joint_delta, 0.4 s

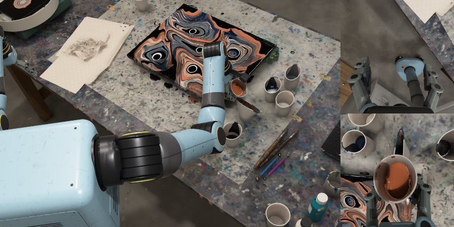R joints 31 30 69 9 -99 -62, 502 -547 925, -2 -29 -96, -75 64 -18, 48. L joints 53 0 62 0 -115 0, 615 241 1045, 0 0 -100, 0 -100 0, 104. Torso joints 549. Camera -435 -358 2124, 59 4 -81, -9 -99 -11

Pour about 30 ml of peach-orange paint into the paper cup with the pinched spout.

R520495466491520490496 L500500499501500500500
